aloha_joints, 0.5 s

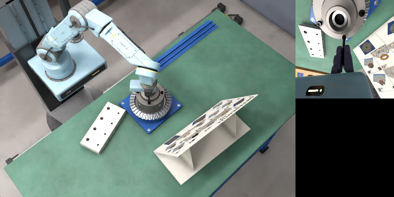R joints -29 33 -20 80 -146 -81 -104, 599 165 192, 0 0 -100, 70 71 0, 5. Torso joints 489. Base. Camera 1176 -290 1453, -39 30 -87, 66 75 -4
[-0.508, 0.584, -0.341, 1.401, -2.544, -1.407, -1.818, 0.07, 0.489, 0.000, 0.000, 0.000]

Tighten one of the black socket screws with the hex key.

[-0.558, 0.602, -0.429, 1.396, -2.488, -1.417, -1.447, 0.00, 0.489, 0.000, 0.000, 0.000]
